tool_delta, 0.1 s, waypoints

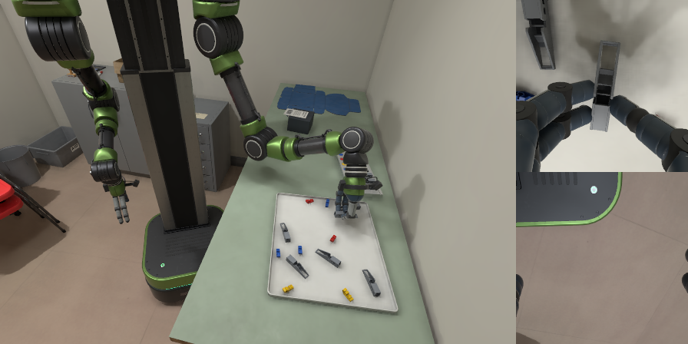R -531 824 776, 7 99 -13, 33 -15 -93, 126, tips 0 -75 146, 12 74 147, -12 74 147. L 292 605 578, 0 100 5, 2 5 -100, 10, tips 0 14 145, 12 -13 147, -12 -14 146. Base. Camera 1476, 2 62 79, 100 -3 0

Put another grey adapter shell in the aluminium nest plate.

R500500500499500500500t500500500i500500500m500500500 L539401462484528548490t500492497i500507497m500507497 B500500500
